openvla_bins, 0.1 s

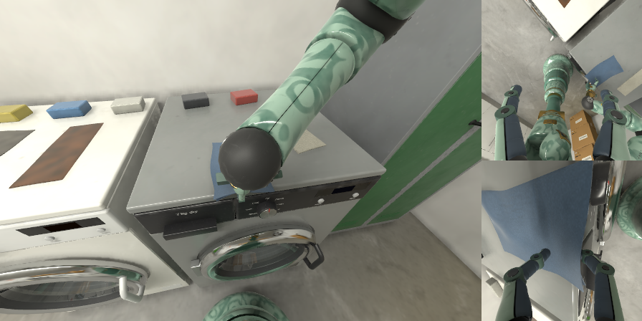R -6 51 338, -9 30 95, 14 95 -29, 23, tips 0 -18 96, 0 15 97. L -248 -179 11, 0 73 68, 57 -56 60, 83, tips 0 50 96, 0 -49 97. Head -55 43. Camera 284, 0 -73 -68

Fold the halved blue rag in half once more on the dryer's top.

128 128 127 128 128 128 56 128 129 128 128 128 128 128 128 128 128 128 128 255 128 128 128 128 128 128 128 128
